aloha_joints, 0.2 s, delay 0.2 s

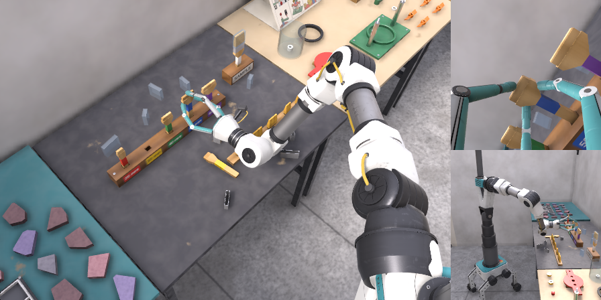R joints 41 85 -100 98 -43 -76 -29, 502 -683 145, 77 -63 0, 0 1 -100, 38, tips 0 -24 199, 23 14 199, -22 14 199. Torso joints 369. Base. Camera 307 160 1188, 5 -53 -84, -100 -10 0
[0.719, 1.487, -1.742, 1.703, -0.750, -1.332, -0.501, 0.22, 0.000, -0.024, 0.199, 0.023, 0.014, 0.199, -0.022, 0.014, 0.199, 0.369, 0.000, 0.000, 0.000]

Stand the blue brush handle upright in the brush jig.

[0.824, 1.434, -1.898, 1.642, -0.741, -1.360, -0.451, 0.13, 0.000, -0.015, 0.197, 0.010, 0.005, 0.195, -0.008, 0.005, 0.195, 0.368, 0.000, 0.000, 0.000]
